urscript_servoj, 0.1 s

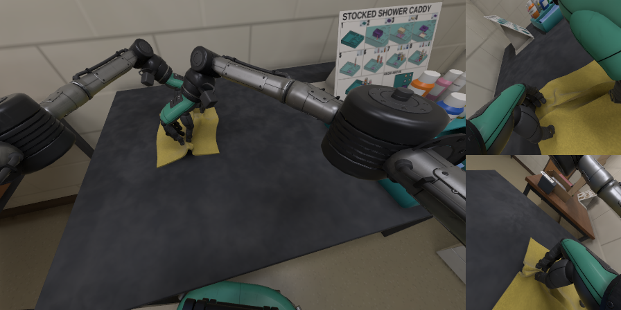R joints 98 -8 -86 47 116 -69 -61, 517 198 42, 0 1 -100, -34 94 1, 3, tips 15 32 126, 23 49 125, 4 51 127, -13 46 121, -27 49 109. L joints 92 31 -74 43 110 -73 -65, 685 214 25, 1 -1 -100, -34 94 -1, 49, tips 15 -15 124, 21 -79 125, 4 -79 125, -13 -79 122, -27 -81 109. Torso joints 172. Base. Head 6 37. Camera 179 9 389, 64 8 -76, 10 -100 -2
servoj([1.7077, -0.1473, -1.5067, 0.8182, 2.0187, -1.2113, -1.0574]) # right
rq_move(246) # right
set_thumb([0.015, 0.032, 0.126]) # right
set_index([0.023, 0.049, 0.125]) # right
set_middle([0.004, 0.051, 0.127]) # right
set_ring([-0.013, 0.046, 0.121]) # right
set_little([-0.027, 0.049, 0.109]) # right
servoj([1.6137, 0.5460, -1.2983, 0.7459, 1.9220, -1.2668, -1.1377]) # left
rq_move(125) # left
set_thumb([0.015, -0.015, 0.124]) # left
set_index([0.021, -0.079, 0.125]) # left
set_middle([0.004, -0.079, 0.125]) # left
set_ring([-0.013, -0.079, 0.122]) # left
set_little([-0.027, -0.081, 0.109]) # left
set_torso([0.172])
set_base([0.000, 0.000, 0.0000])
set_head([0.0999, 0.6509])

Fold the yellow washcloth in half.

rq_move(255) # right
set_thumb([0.017, 0.057, 0.118]) # right
set_index([0.020, 0.038, 0.120]) # right
set_middle([0.005, 0.041, 0.122]) # right
set_ring([-0.012, 0.044, 0.120]) # right
set_little([-0.027, 0.050, 0.109]) # right
servoj([1.6102, 0.5659, -1.2889, 0.7601, 1.9283, -1.2736, -1.1419]) # left
set_index([0.021, -0.078, 0.125]) # left
set_ring([-0.013, -0.078, 0.121]) # left
set_base([0.000, 0.000, -0.0002])
set_head([0.0984, 0.6505])
